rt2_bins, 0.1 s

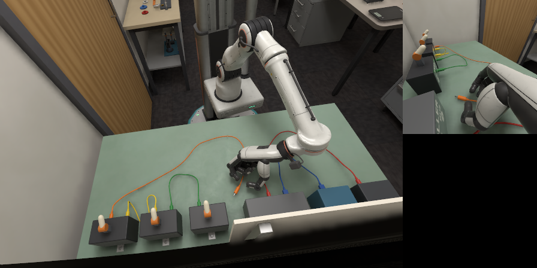R 663 -171 28, 37 -44 -82, -77 -64 0, 12, tips 24 42 155, 25 90 157, 9 62 106, -14 57 94, -30 55 85. Base. Camera 885 -326 748, -56 8 -82, 27 96 -9

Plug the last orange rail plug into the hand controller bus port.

0 129 126 127 128 128 128 232 128 128 128 128 128 128 128 128 128 128 128 128 128 128 128 128 128 128
